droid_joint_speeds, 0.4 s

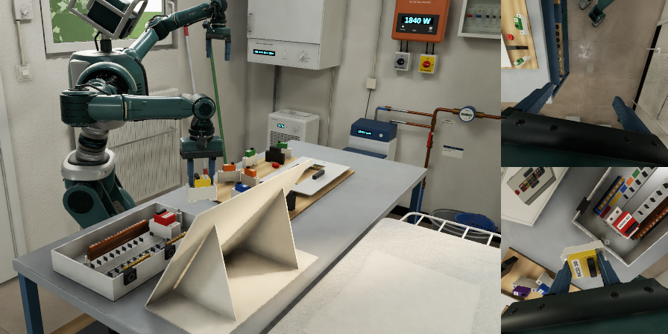R joints 59 99 -59 111 -85 88 94, 323 -489 149, -1 0 -100, -99 -16 1, 45. L joints 139 52 -114 82 -63 109 -117, 447 343 392, 0 0 -100, -57 82 0, 110. Torso joints 426. Base. Camera 249 -1694 624, 16 93 -34, 99 -16 4

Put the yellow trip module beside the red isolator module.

[0.10, 0.38, -0.26, 0.09, 0.10, -0.18, 0.41, 0.71, 0.00, 0.00, 0.00, 0.00, 0.00, 0.00, 0.00, 0.00, 0.002, 0.000, 0.000, 0.000]
